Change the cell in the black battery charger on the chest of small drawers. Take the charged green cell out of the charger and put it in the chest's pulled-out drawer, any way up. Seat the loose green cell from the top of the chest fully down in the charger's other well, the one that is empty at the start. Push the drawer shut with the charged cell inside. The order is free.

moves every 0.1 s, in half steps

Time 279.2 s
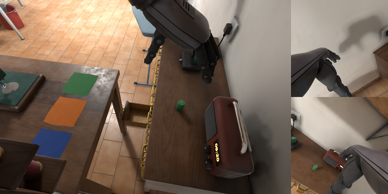C555 R517553310500600500599500484096t515488623i526605624m505606625r484606622l460602603e418478291 L578553503500600500401500516096t515512623i526395624m505394625r484394622l460398603e477528517

hold
B500505500
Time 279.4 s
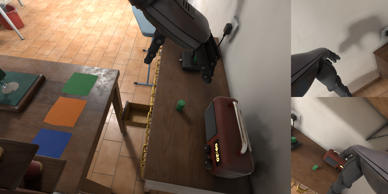C555 R517553310500600500599500484096t515488623i526605624m505606625r484606622l460602603e418478291 L578553503500600500401500516096t515512623i526395624m505394625r484394622l460398603e477528517

B500517500
B500532500
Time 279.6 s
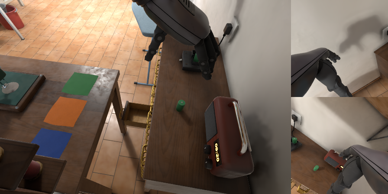C555 R518553314500600500599500484096t515488623i526605624m505606625r484606622l460602603e419478294 L579553507500600500401500516096t515512623i526395624m505394625r484394622l460398603e478528520

B500546500
B500554500
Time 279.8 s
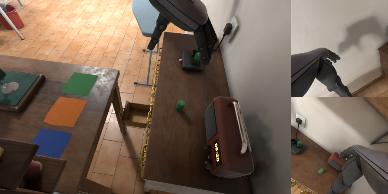C555 R519553325500600500599500484096t515488623i526605624m505606625r484606622l460602603e420477303 L581553517500600500401500516096t515512623i526395624m505394625r484394622l460398603e479528529

B500557500
B500553500
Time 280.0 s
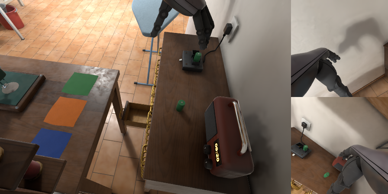C555 R521553338500600500599500484096t515488623i526605624m505606625r484606622l460602603e422478316 L583553530500600500401500516096t515512623i526395624m505394625r484394622l460398603e481528542

B500544500
B500532500
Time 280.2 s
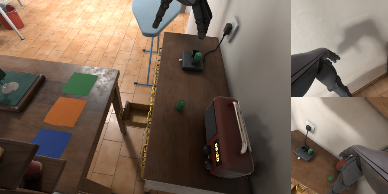C555 R523553347500600500599500484096t515488623i526605624m505606625r484606622l460602603e424478326 L584553539500600500401500516096t515512623i526395624m505394625r484394622l460398603e483528552

B500515500
hold
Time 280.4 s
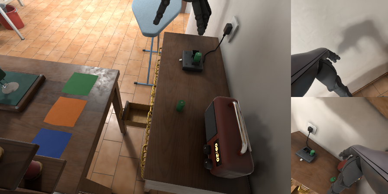C555 R523553349500600500599500484096t515488623i526605624m505606625r484606622l460602603e425478330 L584553542500600500401500516096t515512623i526395624m505394625r484394622l460398603e483528556

hold
hold
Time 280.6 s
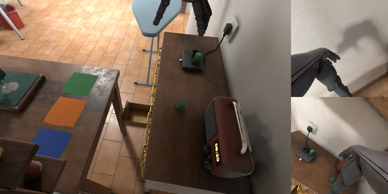C555 R523553348500600500599500484096t515488623i526605624m505606625r484606622l460602603e424478329 L584553541500600500401500516096t515512623i526395624m505394625r484394622l460398603e483528555

hold
hold
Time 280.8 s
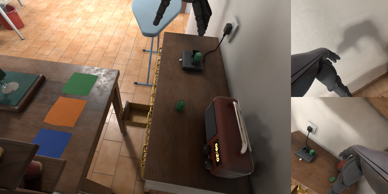C555 R523553348500600500599500484096t515488623i526605624m505606625r484606622l460602603e424478329 L584553541500600500401500516096t515512623i526395624m505394625r484394622l460398603e483528555

R503514490t500501500i500499500m500499500r500499500
R507532481t500504501i500496501m500496500r500496500l501497502
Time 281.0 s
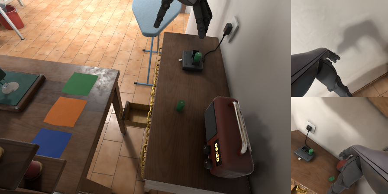C555 R523555347500600500599500484096t515489623i526604625m505606625r484605622l460602603e422483332 L584553540500600500401500516096t515512623i526395624m505394625r484394622l460398603e483528555

R513550480t500507501i499493501m500492500r501493500l501495503
R517562468t500509501i499491501m500490500r501491500l502493504
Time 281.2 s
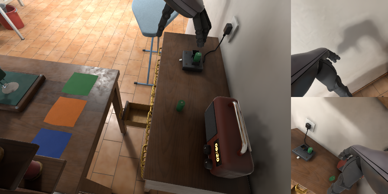C555 R525561344500600500599500484091t515494624i525599626m505600625r484601622l461598605e420496340 L584553541500600500401500516096t515512623i526395624m505394625r484394622l460398603e483528555

R520576462t500510500i499490500m500490500r501490500l502492504
R522582459t500511500i499490500m500490500r501489500l502491503
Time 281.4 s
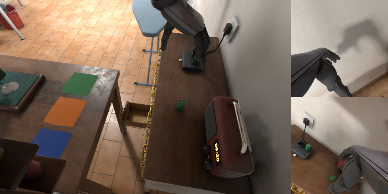C555 R527570340500600501599500485078t515500624i525592626m505594625r485594622l462593608e422506347 L584553541500600500401500516096t515512623i526395624m505394625r484394622l460398603e483528555

R524588459t500511500i499490500m500489500r501489500l502491502
R522588459t500509500i500496500m500497500r501494500
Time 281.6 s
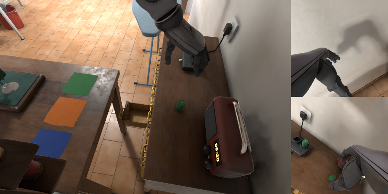C555 R530579336500600501599500485065t515507624i524586626m505587625r486587622l464584610e426515354 L584553541500600500401500516096t515512623i526395624m505394625r484394622l460398603e483528555

R521584457t500502500i500501500m500499500r500499500l500501499
R521578457t500501500i500499500m500498500r500499500l500502499
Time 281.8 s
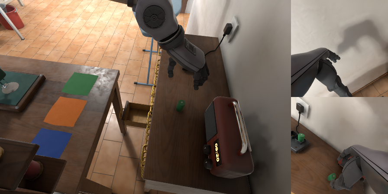C555 R532588331500600501599500485064t515509624i524587626m505588625r486587622l465583611e432520358 L584553541500600500401500516096t515512623i526395624m505394625r484394622l460398603e483528555

R517566464t500508500i500496500r500498500
R515554470t501520498i499489499m500494499r500498500
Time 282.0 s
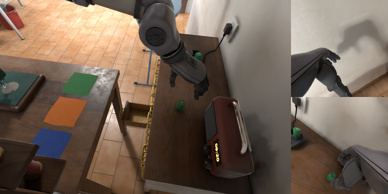C555 R534595327500600501599500485056t515513624i524584626m505585625r486585622l465582611e438523361 L584553541500600500401500516096t515512623i526395624m505394625r484394622l460398603e483528555

R509538477t500499500i500500499m500499500l499504498
R504524484i500502500l499503499
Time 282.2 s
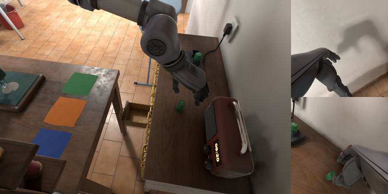C555 R535599325500600501599500485050t516517624i524582625m505583625r486585622l465582611e442525362 L584553541500600500401500516096t515512623i526395624m505394625r484394622l460398603e483528555

R501512492l499504499
hold
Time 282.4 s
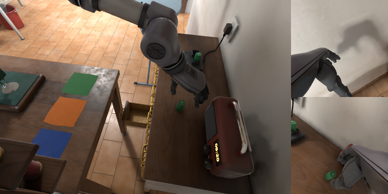C555 R535600325500600500599500485059t515510624i524584625m505584625r486585622l465582611e443525362 L584553541500600500401500516096t515512623i526395624m505394625r484394622l460398603e483528555

hold
R500500500
Rl500502499
hold
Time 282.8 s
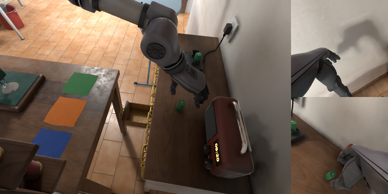C555 R535600325500600500599500484060t515509624i524584626m505584625r486585622l464583611e443525362 L584553541500600500401500516096t515512623i526395624m505394625r484394622l460398603e483528555

hold
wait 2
R500500498
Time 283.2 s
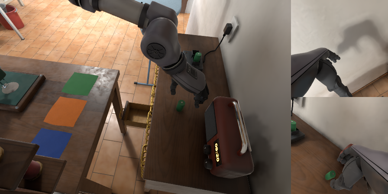C555 R535600325500600500599500484060t515509624i524584626m505584625r486585622l465582611e443525362 L584553541500600500401500516096t515512623i526395624m505394625r484394622l460398603e483528555

hold
R500500498
hold
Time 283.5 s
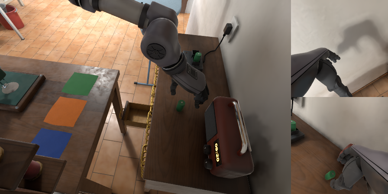C555 R535600324500600500599500484060t515509624i524584626m505584625r486585622l465582611e443525362 L584553541500600500401500516096t515512623i526395624m505394625r484394622l460398603e483528555

hold
R500518500
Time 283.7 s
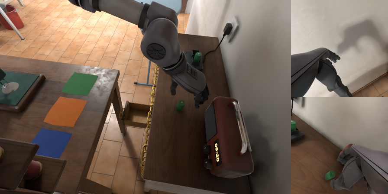C555 R535600324500600500599500484060t515509624i524584626m505584625r486585622l465582611e443525362 L584553541500600500401500516096t515512623i526395624m505394625r484394622l460398603e483528555

R498538500t500502500i500499500m500498500r500498500l499505498
R500550500t500505500i500495500m500495500r500495500l500502498
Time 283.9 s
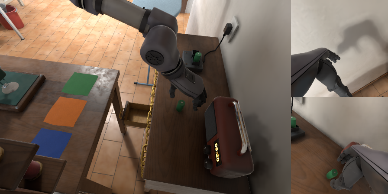C555 R535605324500600500599500484058t515510624i524584626m505584625r486584622l465582611e445526364 L584553541500600500401500516096t515512623i526395624m505394625r484394622l460398603e483528555

R500548498l500498498
R500542500t500505500i500495500m500495500r500495500l501494499
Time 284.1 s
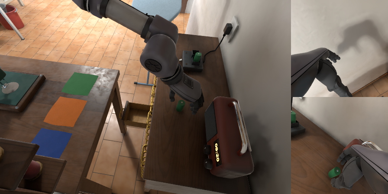C555 R535610324500600500599500484051t515514624i523580626m505580625r486580622l465581610e448527365 L584553541500600500401500516096t515512623i526395624m505394625r484394622l460398603e483528555

R500532500t500504500i500495500m500495500r500495500l500498499
R500518500t500504500l501497500
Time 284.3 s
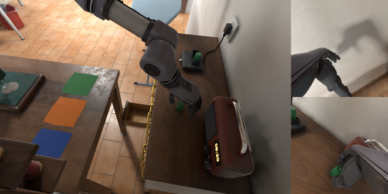C555 R535614324500600500599500484046t515516624i523577626m505577625r487577622l465579609e451528367 L584553541500600500401500516096t515512623i526395624m505394625r484394622l460398603e483528555

R500504500i500498500m500499500
Rt500509499i500495499m500498499
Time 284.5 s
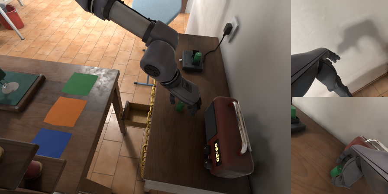C555 R535614324500600500599500484043t515518624i523576626m505576625r487576622l466577609e451528367 L584553541500600500401500516096t515512623i526395624m505394625r484394622l460398603e483528555

Rt500501500i500498500m500498500r500498500l501498500
Rt500503500i500495500m500494500r501494500l501495500
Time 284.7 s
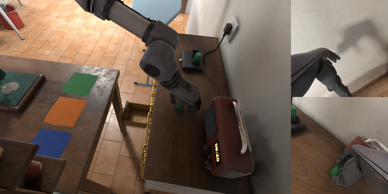C555 R535614324500600500599500484038t515521624i523573625m505574625r487575622l466576609e451528367 L584553541500600500401500516096t515512623i526395624m505394625r484394622l460398603e483528555

Rt500504500i499494500m500492500r501491500l502492500
Rt500509500i499490500m500490500r501490500l502490500
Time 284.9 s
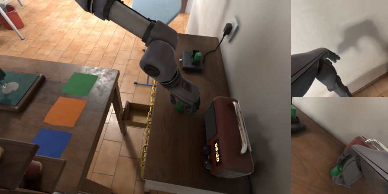C555 R535614324500600500599500484030t515523624i522569625m505569625r487569622l467570609e451528367 L584553541500600500401500516096t515512623i526395624m505394625r484394622l460398603e483528555

Rt500511500i499489500m500489500r501490500l502489500
Rt500510500i499490500m500490500r501494500l502490500
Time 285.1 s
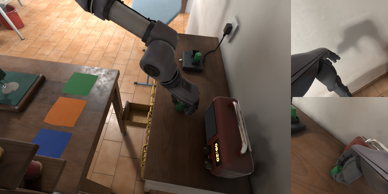C555 R535614324500600500599500484020t515528625i522563626m505564626r488563622l469563609e451528367 L584553541500600500401500516096t515512623i526395624m505394625r484394622l460398603e483528555

Rt500499500i500498500m500501500r501494500l501495500
Rt500507498i500497499m500499499l501497500
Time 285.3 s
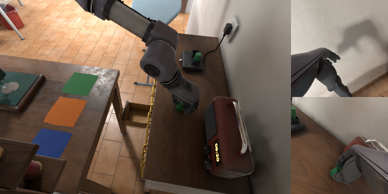C555 R535613324500600500599500484021t515527625i522562626m505564626r488560622l469560609e451528367 L584553541500600500401500516096t515512623i526395624m505394625r484394622l460398603e483528555

Rt501515495i500495497m500497498
Rt501517495i499493497m500495498
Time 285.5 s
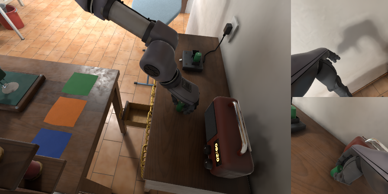C555 R535614324500600500599500484018t515530624i522563625m505564626r488558622l469559610e451528367 L584553541500600500401500516096t515512623i526395624m505394625r484394622l460398603e483528555

Rt501512497i500494498m500496498
Rt501510497m500495498
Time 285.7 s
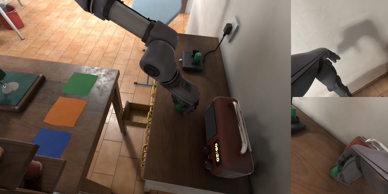C555 R535614324500600500599500484018t515530624i522563625m505564625r488558622l469559610e451528367 L584553541500600500401500516096t515512623i526395624m505394625r484394622l460398603e483528555

hold
hold
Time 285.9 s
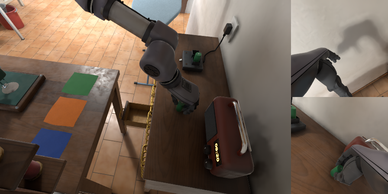C555 R535614324500600500599500484019t515530624i522563625m505564625r488558622l469559610e451528367 L584553541500600500401500516096t515512623i526395624m505394625r484394622l460398603e483528555

R502480502
R503460507500498500500
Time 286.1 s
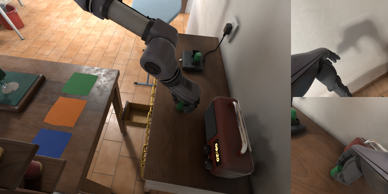C555 R535611325500600500599500484019t515530624i522563625m505564625r488558622l469559610e450528366 L584553541500600500401500516096t515512623i526395624m505394625r484394622l460398603e483528555

R509444522500494500500
R518438545500488500500
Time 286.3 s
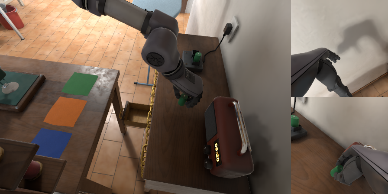C555 R536604328500600500599500487019t515530624i522563625m505564625r488558622l469559610e447527366 L584553541500600500401500516096t515512623i526395624m505394625r484394622l460398603e483528555

R528450571500482500500t502512497i499493498
R534468586502478500500t502513496i499492498m500494498
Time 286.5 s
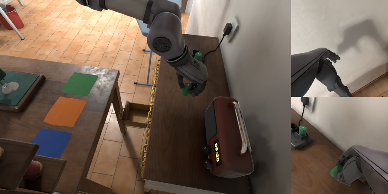C555 R540600336500600500600500495018t515530624i522563625m505564625r488558622l469559610e444528367 L584553541500600500401500516096t515512623i526395624m505394625r484394622l460398603e483528555

R537476592502478500500t502515495i499491497
R537476594500476500500t502516495
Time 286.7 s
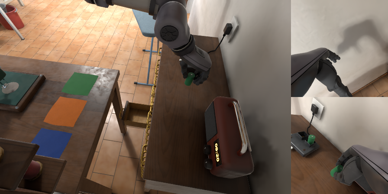C555 R543597346500600500600500503018t515530624i522562625m505564625r488558622l469559610e446530371 L584553541500600500401500516096t515512623i526395624m505394625r484394622l460398603e483528555

R536476596500476500500t502517495i499489497m500492497r500498500l500499500
R535476594500476500500
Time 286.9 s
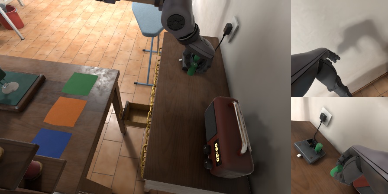C555 R547595356500600499599500512018t515530624i522562625m505564625r488557622l470558610e448533377 L584553541500600500401500516096t515512623i526395624m505394625r484394622l460398603e483528555

R537476592502478500500
R535478592502480500500
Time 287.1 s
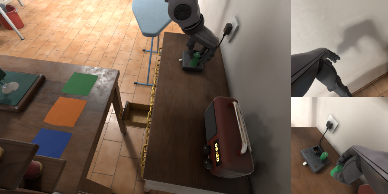C555 R551592366500600500598500520018t515530624i522562626m505564625r488556622l470558609e451535384 L584553541500600500401500516096t515512623i526395624m505394625r484394622l460398603e483528555

R537480592500484500500
R538486597500488500500
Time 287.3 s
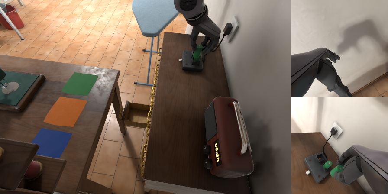C555 R555590377500600499597500526018t515530624i522562626m505564625r488556622l470558609e455537391 L584553541500600500401500516096t515512623i526395624m505394625r484394622l460398603e483528555

R537494594502492500500
R532502584
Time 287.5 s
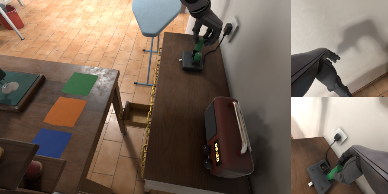C555 R559590387500600500596500528018t515530624i522562626m505564625r488556622l470558609e459538401 L584553541500600500401500516096t515512623i526395624m505394625r484394622l460398603e483528555

R525518564
R518534543
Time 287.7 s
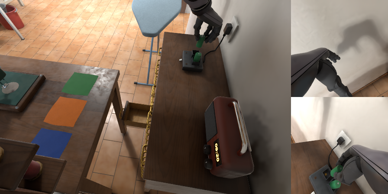C555 R561593393500600500596500528018t515530624i522562626m505564625r488556622l470558609e462538408 L584553541500600500401500516096t515512623i526395624m505394625r484394622l460398603e483528555

R507536519
R503530507
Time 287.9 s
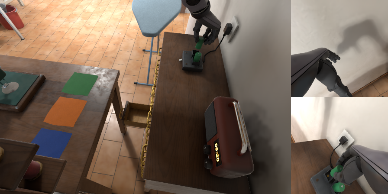C555 R562596395500600500596500528018t515530624i522562626m505564625r488556622l470558609e464537410 L584553541500600500401500516096t515512623i526395624m505394625r484394622l460398603e483528555

R500518500t502514496i499491497m500493498
Rt502511497i499493497m500494498
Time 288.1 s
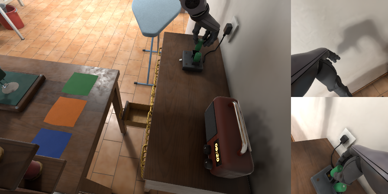C555 R562598395500600500596500528018t515530624i522562626m505564626r488556622l470558609e464537410 L584553541500600500401500516096t515512623i526395624m505394625r484394622l460398603e483528555

hold
hold
